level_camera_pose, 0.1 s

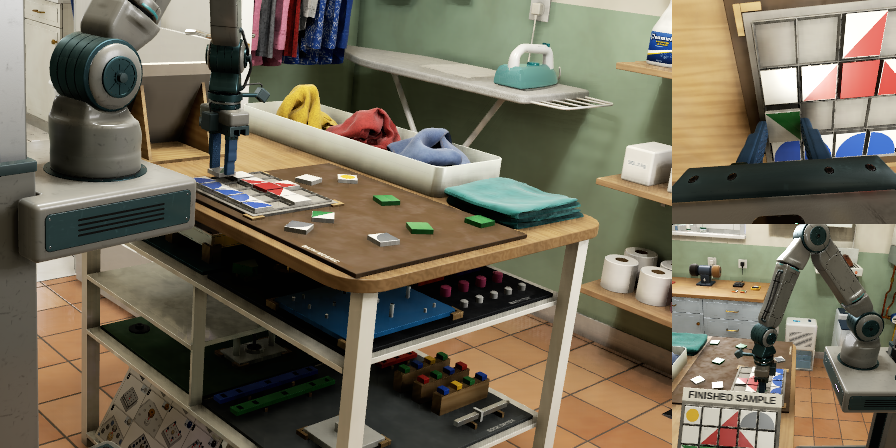R -194 476 1849, 0 100 0, 66 0 -75, 41. Base. Camera 523, 3 30 95, 100 -8 0
R451619712500600500566500425041 B500500500

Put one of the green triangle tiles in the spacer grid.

R451620712500600500566500425036
